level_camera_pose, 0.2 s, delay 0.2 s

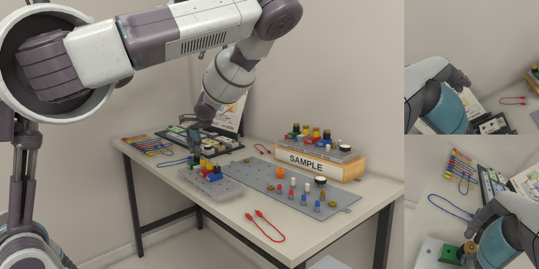R -53 423 1181, -2 100 7, -29 -7 95, 26, tips 21 35 153, 33 81 155, 9 81 154. L 49 47 1352, 1 100 0, -79 0 -62, 119, tips 22 14 152, 30 -130 154, 6 -130 154. Camera 1372, -2 29 96, 100 7 0
R487606545498600507471493595026t500500500i500500500m500500500 L512512588501600500421500438119t500500500i500500500m500500500

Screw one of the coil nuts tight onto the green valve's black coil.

R487605545498600507472493596020t500504500i500495500m500496500 L513512588500600500421500438119
